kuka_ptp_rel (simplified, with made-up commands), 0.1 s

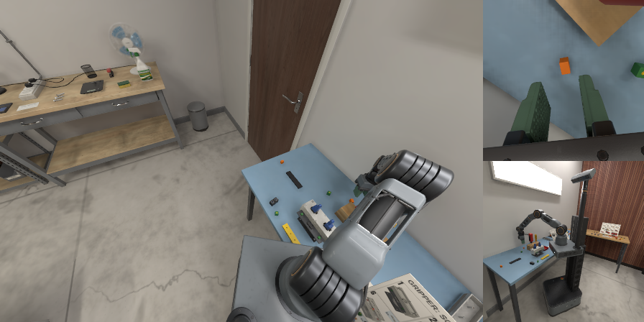R joints 38 55 78 -5 52 147, 472 -333 918, -12 0 -99, 2 100 0, 33. Torso joints 594. Base. Camera 15 178 1617, 63 10 -77, 16 -99 0

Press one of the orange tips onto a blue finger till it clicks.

PTP_REL {A1 0.03, A2 1.69, A3 -0.54, A4 -0.09, A5 -1.16, A6 0.11}
